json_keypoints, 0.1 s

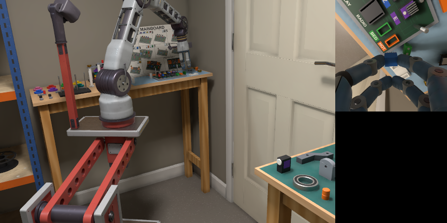R 833 -280 913, 4 -11 -99, 100 4 4, 14, tips 18 -15 146, 18 15 146, -18 7 146, -18 -4 146. Base. Camera -1072 -510 1272, 93 18 -32, 17 -98 -6
{"arm": {"points": [828.1, -266.0, 1031.6, 816.2, -280.5, 911.9, 850.3, -279.0, 913.2], "thumb": [18.3, -14.6, 146.5], "index": [18.4, 15.5, 146.4], "middle": [-18.4, 6.7, 145.8], "ring": [-18.4, -4.5, 145.8]}, "base": [0.0, 0.0, 0.000]}

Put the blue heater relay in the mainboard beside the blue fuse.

{"arm": {"points": [812.1, -241.0, 1031.5, 811.8, -256.1, 912.1, 831.0, -250.6, 913.0], "thumb": [18.3, -5.0, 142.8], "index": [18.4, 2.2, 141.6], "middle": [-18.4, -4.7, 139.9], "ring": [-18.4, 8.2, 140.2]}, "base": [0.1, 0.0, 0.000]}
